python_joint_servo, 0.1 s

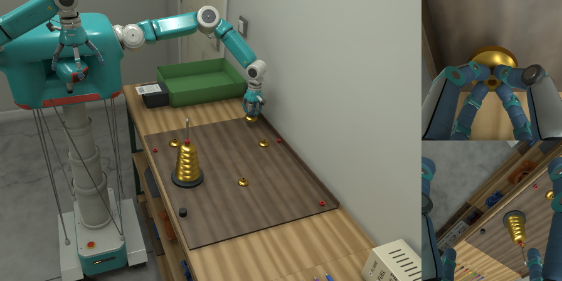R joints 113 16 -50 74 106 -115 0, 351 51 453, 0 0 -100, 0 100 0, 126, tips 0 -73 123, 72 0 123, 0 72 123, -72 0 123. L joints 36 104 -84 72 -53 52 -80, 244 748 77, 0 0 -100, 72 -69 0, 12, tips 0 12 123, 11 0 123, 0 -13 123, -14 0 122. Torso joints 533. Base. Camera 1544 53 998, -75 29 -60, 34 94 3
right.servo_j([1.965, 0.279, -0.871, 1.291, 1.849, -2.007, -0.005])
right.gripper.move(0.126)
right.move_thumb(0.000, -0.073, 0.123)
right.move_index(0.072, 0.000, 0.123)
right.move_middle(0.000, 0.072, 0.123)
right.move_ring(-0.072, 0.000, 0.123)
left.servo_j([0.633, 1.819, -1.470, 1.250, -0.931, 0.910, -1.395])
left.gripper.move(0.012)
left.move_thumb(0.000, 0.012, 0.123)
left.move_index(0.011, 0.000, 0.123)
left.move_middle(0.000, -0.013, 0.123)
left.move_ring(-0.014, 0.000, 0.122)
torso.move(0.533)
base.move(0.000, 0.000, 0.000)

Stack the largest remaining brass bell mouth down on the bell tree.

left.servo_j([0.708, 1.885, -1.417, 1.408, -1.059, 0.969, -1.214])
left.gripper.move(0.000)
left.move_thumb(0.000, 0.003, 0.118)
left.move_index(-0.001, 0.000, 0.116)
left.move_middle(0.000, -0.001, 0.116)
left.move_ring(-0.002, 0.000, 0.116)
